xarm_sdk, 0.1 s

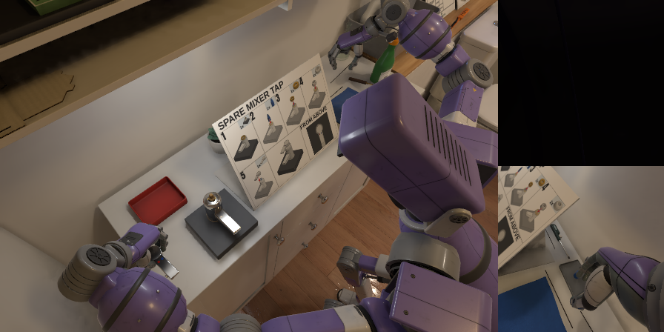R 426 -536 158, 0 0 -100, 97 26 0, 38, tips 15 20 124, 24 73 126, 7 74 125, -10 40 66. L 622 289 122, 0 0 -100, -19 98 0, 28, tips 16 -25 124, 24 -65 124, 6 -71 125, -10 -43 56. Camera 308 401 825, 27 -51 -82, -89 -45 -2
right.set_servo_cartesian([425.8, -535.8, 157.5, 179.9, -0.1, 104.9])
right.set_gripper_position(339)
right.move_thumb(15.1, 20.1, 124.4)
right.move_index(23.6, 73.2, 125.6)
right.move_middle(6.5, 73.6, 125.4)
right.move_ring(-9.9, 40.1, 65.9)
left.set_servo_cartesian([621.7, 289.1, 121.9, -179.9, -0.2, -169.2])
left.set_gripper_position(246)
left.move_thumb(15.8, -25.1, 123.6)
left.move_index(23.7, -65.3, 124.5)
left.move_middle(6.3, -70.5, 125.1)
left.move_ring(-10.4, -42.7, 55.9)

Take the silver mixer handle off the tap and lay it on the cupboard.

right.set_servo_cartesian([425.6, -535.7, 157.8, 179.9, -0.1, 104.9])
right.set_gripper_position(340)
right.move_thumb(15.1, 19.9, 124.4)
right.move_index(23.6, 73.4, 125.6)
right.move_middle(6.0, 72.9, 125.4)
right.move_ring(-10.1, 40.2, 66.2)
left.set_servo_cartesian([623.4, 295.1, 78.7, -180.2, 0.0, -169.2])
left.set_gripper_position(116)
left.move_thumb(17.0, -52.1, 113.8)
left.move_index(22.1, -55.8, 121.3)
left.move_middle(6.1, -54.4, 119.1)
left.move_ring(-10.4, -42.5, 56.0)
